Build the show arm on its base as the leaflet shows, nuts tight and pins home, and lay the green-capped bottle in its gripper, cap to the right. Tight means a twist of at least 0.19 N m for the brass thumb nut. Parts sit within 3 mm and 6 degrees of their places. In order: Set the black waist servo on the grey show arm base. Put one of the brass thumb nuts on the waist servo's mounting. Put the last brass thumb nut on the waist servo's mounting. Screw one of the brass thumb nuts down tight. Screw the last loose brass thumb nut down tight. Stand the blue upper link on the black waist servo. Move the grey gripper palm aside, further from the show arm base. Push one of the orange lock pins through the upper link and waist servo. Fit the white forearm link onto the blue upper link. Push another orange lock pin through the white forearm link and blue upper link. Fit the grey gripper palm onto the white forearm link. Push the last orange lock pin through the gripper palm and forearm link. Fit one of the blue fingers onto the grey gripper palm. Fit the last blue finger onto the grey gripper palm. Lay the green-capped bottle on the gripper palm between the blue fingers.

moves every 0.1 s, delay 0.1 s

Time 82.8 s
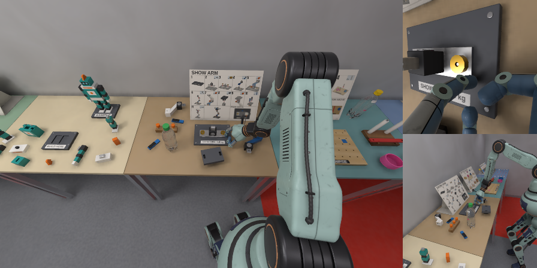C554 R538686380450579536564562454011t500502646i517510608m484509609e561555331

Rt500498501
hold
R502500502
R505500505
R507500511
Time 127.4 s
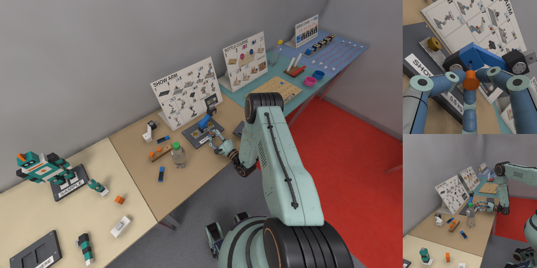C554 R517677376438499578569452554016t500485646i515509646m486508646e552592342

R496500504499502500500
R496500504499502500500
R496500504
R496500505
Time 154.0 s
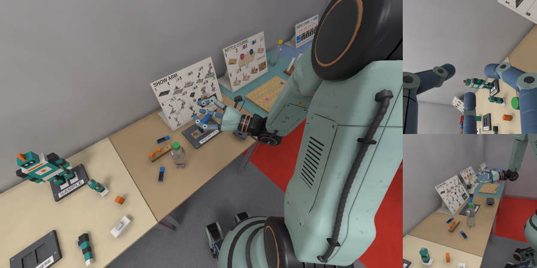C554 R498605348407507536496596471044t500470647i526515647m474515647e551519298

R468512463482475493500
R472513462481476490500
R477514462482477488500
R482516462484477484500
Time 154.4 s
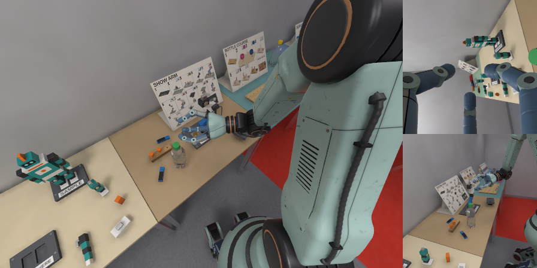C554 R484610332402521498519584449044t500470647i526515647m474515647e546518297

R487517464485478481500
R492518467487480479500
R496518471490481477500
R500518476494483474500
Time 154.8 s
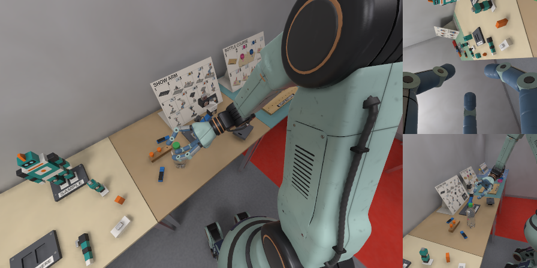C554 R479618315417540462555562444044t500470647i526515647m474515647e540518296

R503518482497485472500
R505517489501487471500
R505516496505489471500
R503513506511492472500
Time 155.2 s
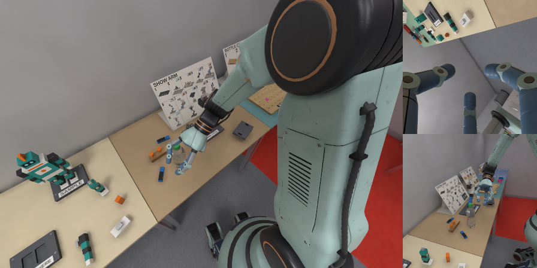C554 R481627306449565444585530457044t500470647i526515647m474515647e535517292

R500509514515494474500
R494504522520496476500
R487500528524498479500
R479493533526500485500
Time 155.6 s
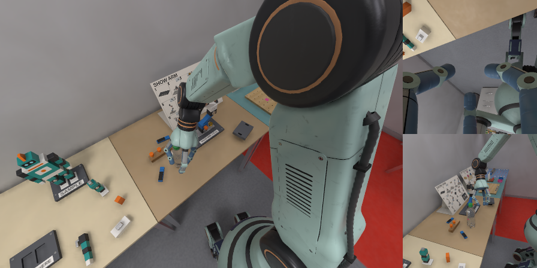C554 R482632312484589458595502469044t500470647i526515647m474515647e529516288

R472490536527502490500
R467495535522502495500
R464505534515501498500
R466519532508501500500
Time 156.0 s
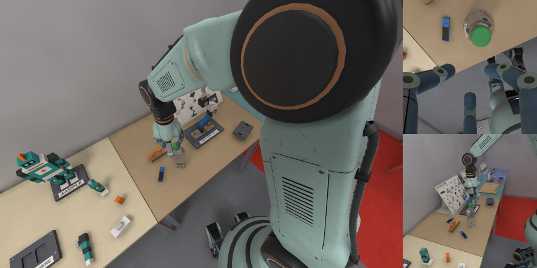C554 R471629328499600493594498467044t500470647i526515647m474515647e523516285

R469529530
R473536528501500500500
R475540527
R477542525
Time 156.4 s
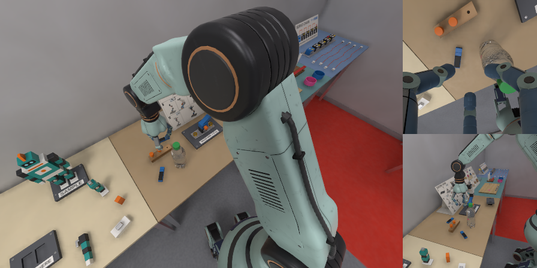C554 R457639341500600500594500466044t500470647i526515647m474515647e511527294

R479543522
R483544519
R487544515
R493537509
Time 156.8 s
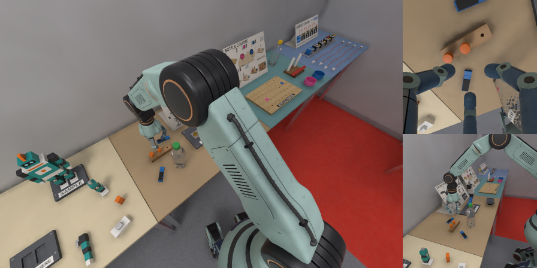C554 R447657351500600500594500466044t500470647i526515647m474515647e500544304

R497529504
R500516502
hold
hold
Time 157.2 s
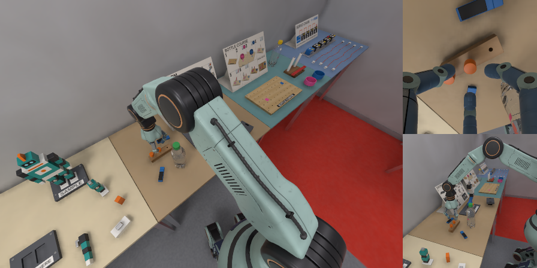C554 R445669353500600500594500466044t500470647i526515647m474515647e496553308

hold
R500508498t500505500i495497500m505497500
R500516496
R500519497t500505500i495497500m505497500
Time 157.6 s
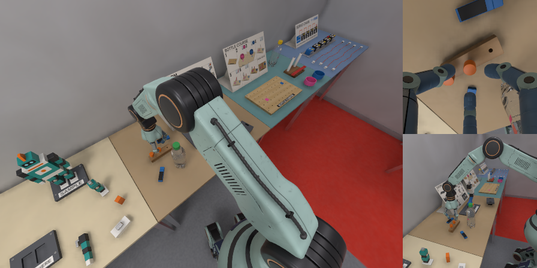C554 R445670353500600500594500466044t500470647i526515647m474515647e496554308

R500518499t500505500i495497500m505497500
R500515500t500505500i495497500m505497500
R500511500t500505500i495497500m505497500
R500506500t500505500i495497500m505497500
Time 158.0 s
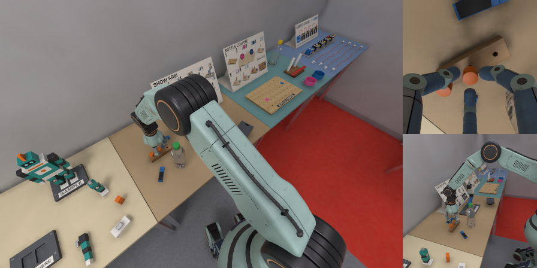C554 R445678352500600500594500466028t500478647i519511647m481511647e494558310

Rt500505500i495497500m505497500
Rt500505500i495497500m506497500
Rt500503498i495497497m505497497
Rt500509495i488493493m512493492
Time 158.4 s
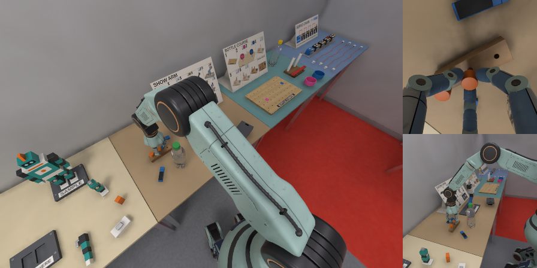C554 R445680352500600500594500466019t500482647i515509648m485509648e494559310

Rt500514492i482490488m518489487
Rt500515492i481489488m519489488
hold
Rm518489489
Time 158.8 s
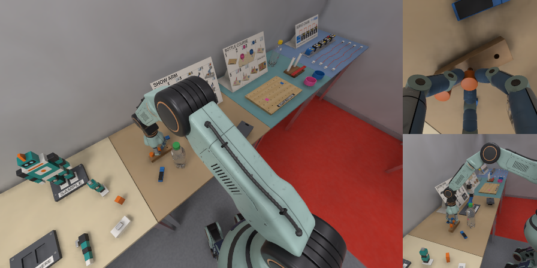C554 R445680352500600500594500466016t500483646i514508646m487508646e494559310

hold
hold
R501486500
R503471499499500500500
R509459495497501500500
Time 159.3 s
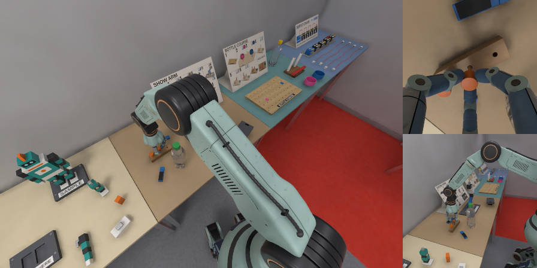C555 R445676352500600500594500466016t500483646i514508646m487508646e494557309

R516454492494501499500
R522452489492501499500
R524455487491501499500
R524455484490500500500
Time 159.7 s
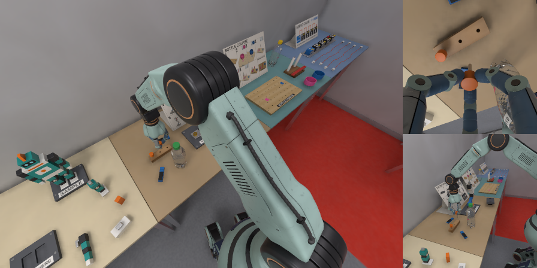C554 R452656348500600492593497464016t500483646i514508646m487508646e502544306

R524456481490500501500
R524456479489500501500
R523456478489500502500
R521457477489499502500
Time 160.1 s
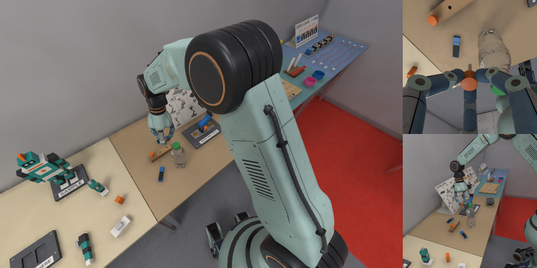C554 R463637340498597478594494465016t500483646i514508646m487508646e512531300

R521457475489499503500
R520458473489498504500
R520461472489498505500
R517470472486497509500
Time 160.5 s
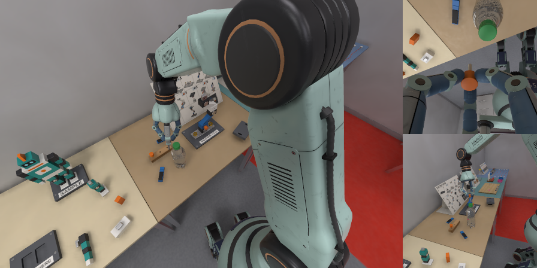C554 R471621330494594465594494468016t500483646i514508646m487508646e523521292

R513482473482496514500m517488489
R505499481480496519500
R499513490480498524500
R496518498483502527500
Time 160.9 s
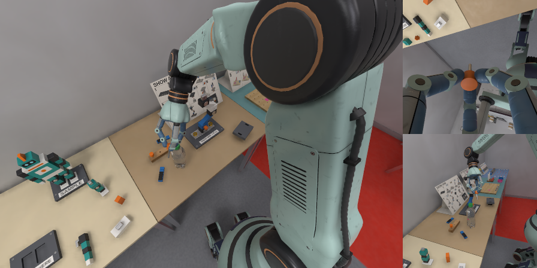C554 R475612319479581445596506473016t500483646i514508646m487508646e529518291

R495516505486505529500
R496513511491508529500
R498511516495511529500
R500510522498514529500
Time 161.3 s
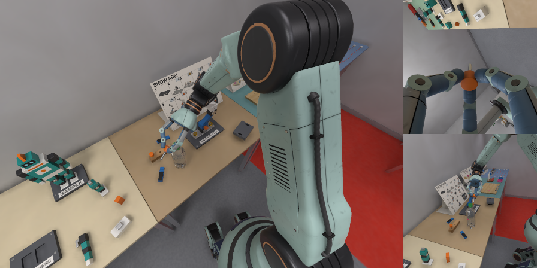C554 R472619320443549433582542461016t500483646i514508646m487508646e530526304

R503511527501517528500
R507511531505520525500
R510511534507521522500
R515512537509523520500
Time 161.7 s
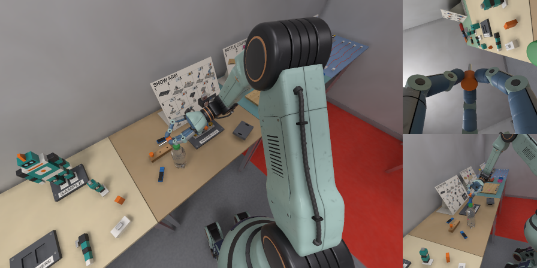C555 R473622333415522453547570447016t500483646i514508646m487508646e536534315

R520514539512525517500
R525515538513525513500
R529516537513526510500
R532517536514526507500
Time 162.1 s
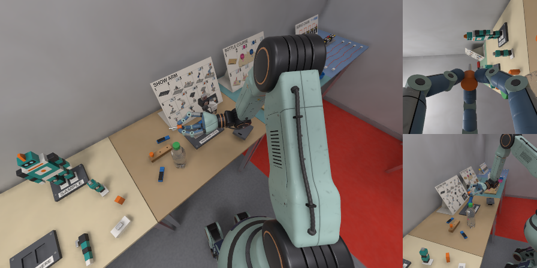C554 R482628351401505490509587451016t500483646i514508646m487508646e543543324

R534518533514525504500
R537519530513525502500
R539519527512524500500
R541520524512524497500
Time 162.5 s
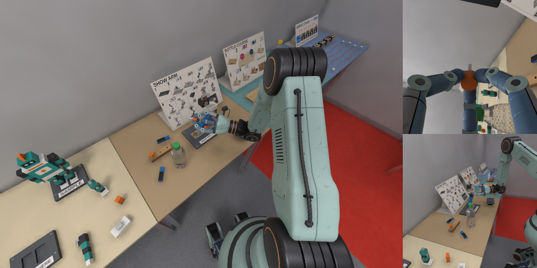C554 R498635367404497527489595470016t500483646i514508646m487508646e552552330

R542521522511523495500
R543521518510522493500
R543520515509522492500
R540520515508520491500
